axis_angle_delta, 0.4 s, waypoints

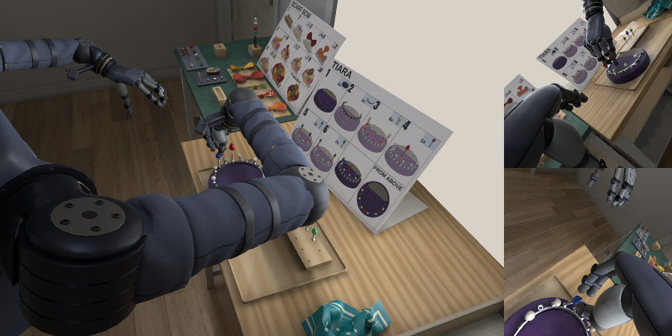R 567 93 112, 7 2 -100, 21 98 4, 12, tips 15 33 124, 24 58 125, 6 62 125, -10 42 58, -21 41 52. L 547 366 145, 15 -31 -94, -41 84 -35, 96, tips 15 12 123, 21 -106 124, 4 -106 125, -13 -107 122, -28 -104 102. Base. Camera 7 -477 738, 59 47 -66, 63 -78 1

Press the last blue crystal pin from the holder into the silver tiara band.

right position: -0.7 -14.6 1.0; rotation: -0.02 0.07 1.00 12.2; gripper: 2.1; thumb: 0.0 -0.5 0.0; index: 0.0 0.7 0.1; middle: 0.0 0.4 0.0; ring: 0.0 -0.2 0.8; little: 0.0 -0.2 0.7
left position: 0.0 0.0 0.0; thumb: 0.0 0.0 0.0
base: 0.0 0.0 0.0
